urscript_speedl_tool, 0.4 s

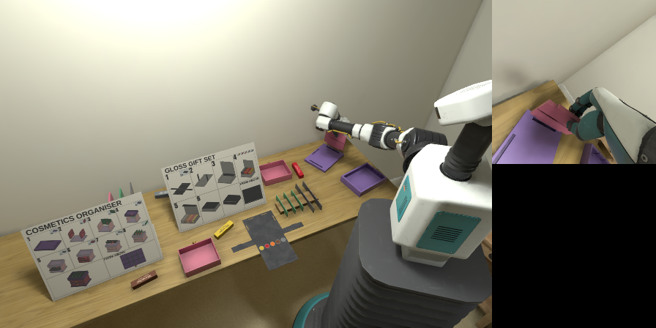R 459 1070 1328, 12 99 -9, 74 -3 67, 3, tips 15 38 124, 24 55 125, 6 57 125, -11 43 56, -22 42 51. Base. Camera 1981, -1 69 72, 100 2 0

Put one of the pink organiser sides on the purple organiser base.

speedl(in_tool([0.011, 0.000, 0.042, 0.00, 0.00, 0.00]), a=5)
rq_move(255)
set_thumb([0.003, 0.002, 0.000])
set_index([0.000, 0.000, 0.000])
set_middle([0.000, 0.000, 0.000])
set_ring([0.000, 0.000, 0.000])
set_little([0.000, 0.000, 0.000])
set_base([0.000, 0.000, 0.000])
